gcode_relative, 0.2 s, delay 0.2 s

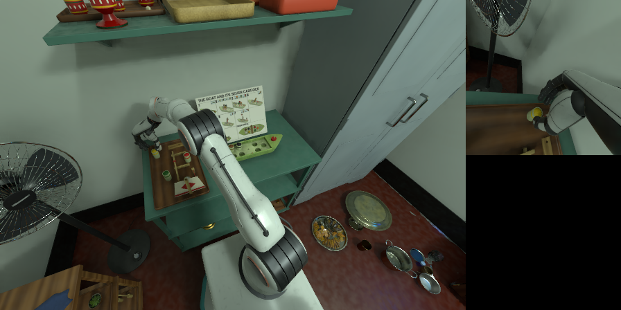R 780 326 96, -1 -1 -100, 52 85 -1, 43, tips 21 34 177, 34 98 178, 9 98 178, -14 57 94, -30 56 84. Base. Camera 15 131 788, 61 -23 -76, -35 -94 0

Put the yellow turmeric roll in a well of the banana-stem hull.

G91 G1 X0.6 Y-0.4 Z-12.5 A-0.1 B-0.1 C0.1 S43.2
